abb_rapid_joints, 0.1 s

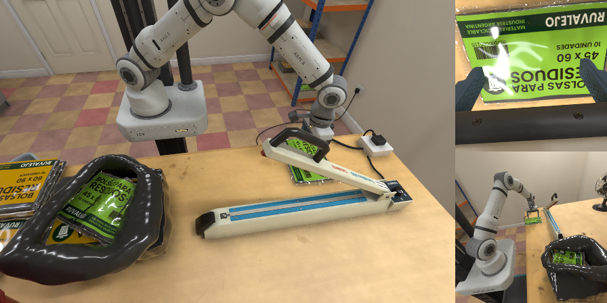R joints -61 46 83 0 51 -27, 362 547 70, 0 0 -100, -100 4 0, 108. Torso joints 480. Camera 813 194 605, -66 11 -74, 15 99 0
MoveAbsJ [-61.1,46.3,83.2,-0.1,50.6,-26.7], vmax, fine, tool0;
g_MoveTo 108.4;
Set_torso [480.0];

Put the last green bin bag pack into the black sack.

MoveAbsJ [-61.2,46.5,83.1,-0.1,50.5,-26.6], vmax, fine, tool0;
